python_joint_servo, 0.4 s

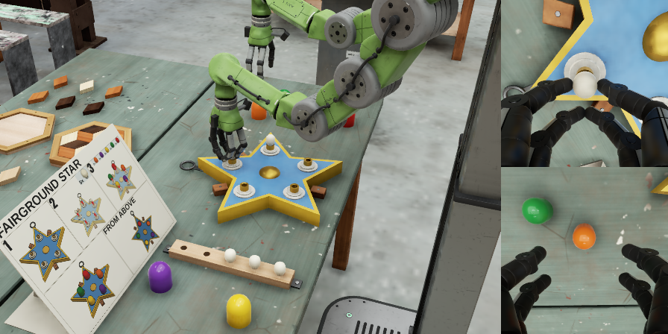R joints 22 16 41 47 132 131 21, 559 -388 176, 0 0 -100, 0 100 0, 82, tips 18 -49 147, 18 49 147, -18 49 147, -18 -49 147. L joints -26 27 2 70 138 122 138, 529 -16 88, 0 1 -100, -90 44 0, 24, tips 18 20 146, 18 -20 146, -18 -6 147, -18 8 147. Torso joints 826. Base. Camera 30 1187 941, 28 -77 -57, -94 -34 0
right.servo_j([0.379, 0.285, 0.711, 0.821, 2.309, 2.289, 0.358])
right.gripper.move(0.082)
right.move_thumb(0.018, -0.049, 0.147)
right.move_index(0.018, 0.049, 0.147)
right.move_middle(-0.018, 0.049, 0.147)
right.move_ring(-0.018, -0.049, 0.147)
left.servo_j([-0.448, 0.463, 0.035, 1.221, 2.402, 2.126, 2.400])
left.gripper.move(0.024)
left.move_thumb(0.018, 0.020, 0.146)
left.move_index(0.018, -0.020, 0.146)
left.move_middle(-0.018, -0.006, 0.147)
left.move_ring(-0.018, 0.008, 0.147)
torso.move(0.826)
base.move(0.000, 0.000, 0.000)

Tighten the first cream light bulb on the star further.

right.servo_j([0.379, 0.284, 0.712, 0.822, 2.308, 2.290, 0.358])
left.servo_j([-0.451, 0.484, 0.051, 1.164, 2.426, 2.092, 1.913])
left.gripper.move(0.005)
left.move_thumb(0.018, 0.006, 0.141)
left.move_index(0.018, 0.001, 0.139)
left.move_middle(-0.018, 0.015, 0.136)
left.move_ring(-0.018, -0.011, 0.136)
base.move(0.000, 0.000, 0.001)
